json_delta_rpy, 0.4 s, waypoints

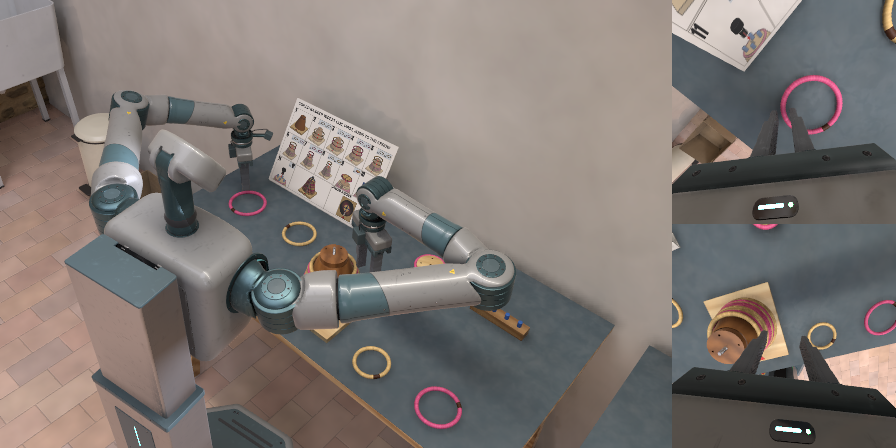R 422 -253 197, 0 0 -100, -54 -84 0, 61. L 664 362 44, 0 0 -100, -69 -72 0, 22. Base. Camera -625 -791 1410, 64 39 -67, 55 -83 4

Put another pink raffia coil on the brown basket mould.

{"right": {"position": {"x": -14.6, "y": -167.4, "z": -57.6}, "rotation": {"roll": -0.2, "pitch": 0.0, "yaw": -10.3}, "grip": 1.00}, "left": {"position": {"x": -0.1, "y": -0.9, "z": 0.2}, "rotation": {"roll": 0.1, "pitch": 0.0, "yaw": 0.0}}, "base": {"forward": -0.1, "left": 0.0, "turn_left": 0.0}}
